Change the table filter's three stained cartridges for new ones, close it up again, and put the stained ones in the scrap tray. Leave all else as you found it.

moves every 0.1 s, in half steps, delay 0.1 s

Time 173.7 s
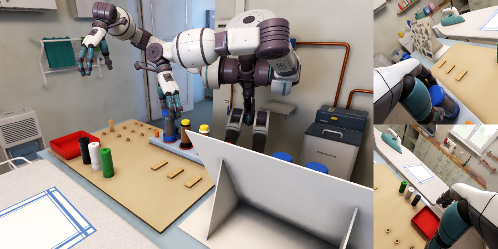C523 R406540502500600500462500408119t521487652i530630654m506630654e431517634 L481582472499600499448500585047t520477653i530409654m505412654e576514466

hold
Lt508471493i499518496
L496500498
Lt509472494i499517496
Lt504486498i499508499m500504499
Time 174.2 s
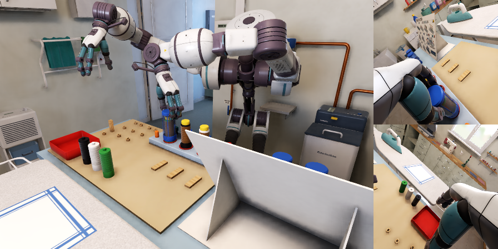C523 R407540502500600500462500408119t521487652i530630654m506630654e431517634 L481582472500600499443501582047t520477653i530409654m505411654e574514467

Lt499500500i501500500m500499500
Lt499501500i501500500
L496500498i500499500
Lt501500500m500499500
Lt501501500i500498500m500499500
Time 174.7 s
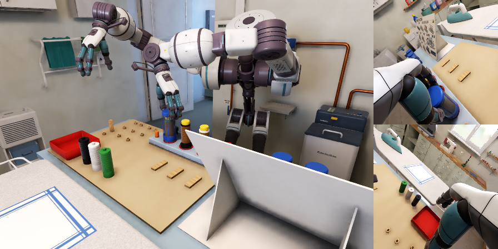C523 R406540501500600500462500408119t521487652i530630654m506630654e431517634 L481582472500600499442501582051t518480653i531407655m505410655e574514467

Lt502504500i500495500m500494500
Lt503507500i500493500m501489500
Lt502504500m501491500
Li500498500m501496500
Lt501499500m500501500
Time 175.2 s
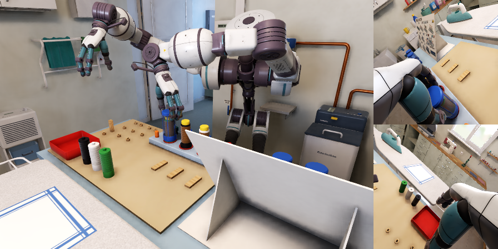C523 R406540501500600500462500408119t521487652i530630654m506630654e431517634 L481582472500600499443501582065t521485653i530400655m506399655e574514467

hold
L500500500500508500500
L500500500500522500500
L500500500502538501500
L502500501502552501500e542488478
L503500499500568500500e557486472
